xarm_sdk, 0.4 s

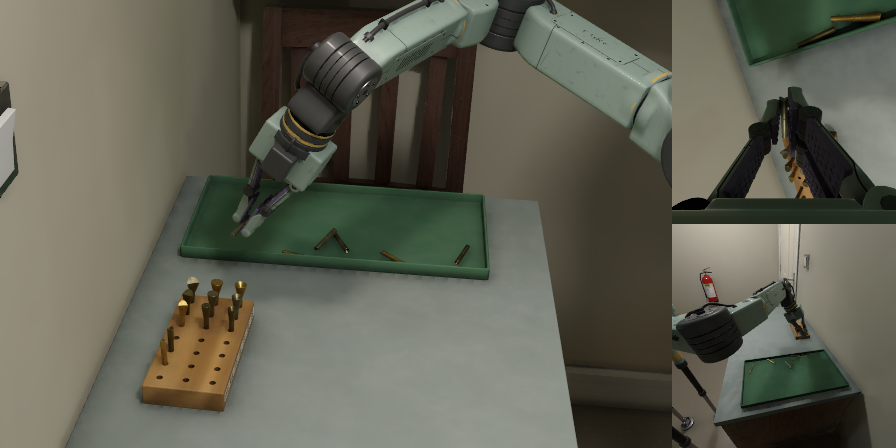R 803 29 104, 46 -16 -88, -83 28 -48, 7. Base. Camera 635 1270 790, 4 -87 -49, -100 -7 4
arm.set_servo_cartesian([803.5, 28.6, 104.4, -151.2, -0.2, -108.6])
arm.set_gripper_position(50)
base.move(0.0, 0.0, 0.0)

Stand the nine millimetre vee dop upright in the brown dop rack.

arm.set_servo_cartesian([812.7, 54.1, 104.1, -146.7, -8.9, -94.9])
arm.set_gripper_position(0)
base.move(0.1, 0.0, 0.0)
